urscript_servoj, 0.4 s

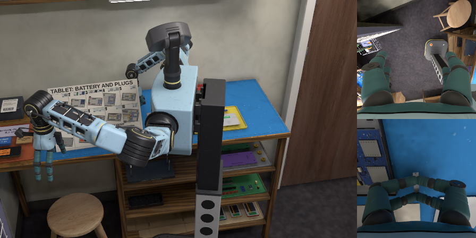R joints 64 95 -100 98 -93 53 -13, 316 -527 868, 0 0 -100, -96 -29 0, 0, tips 19 -5 107, 19 6 108, -19 5 108, -19 -6 108. L joints -1 121 20 96 124 -103 106, 387 409 1288, 0 0 -100, 0 -100 0, 112, tips 19 66 131, 19 -66 131, -19 -66 131, -19 66 131. Torso joints 788. Base. Camera -112 1419 2227, 8 -81 -59, -99 -10 1
servoj([1.1108, 1.6656, -1.7511, 1.7094, -1.6237, 0.9304, -0.2330]) # right
rq_move(255) # right
set_thumb([0.019, -0.005, 0.107]) # right
set_index([0.019, 0.006, 0.108]) # right
set_middle([-0.019, 0.005, 0.108]) # right
set_ring([-0.019, -0.006, 0.108]) # right
servoj([-0.0111, 2.1056, 0.3500, 1.6783, 2.1566, -1.8015, 1.8478]) # left
rq_move(0) # left
set_thumb([0.019, 0.066, 0.131]) # left
set_index([0.019, -0.066, 0.131]) # left
set_middle([-0.019, -0.066, 0.131]) # left
set_ring([-0.019, 0.066, 0.131]) # left
set_torso([0.788])
set_base([0.000, 0.000, 0.0000])

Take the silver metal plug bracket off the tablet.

servoj([1.0876, 1.6709, -1.7714, 1.7118, -1.6264, 0.8880, -0.2350]) # right
set_thumb([0.019, 0.001, 0.104]) # right
set_index([0.019, -0.004, 0.100]) # right
set_middle([-0.019, -0.004, 0.100]) # right
set_ring([-0.019, 0.003, 0.100]) # right
set_base([0.000, 0.000, 0.0002])
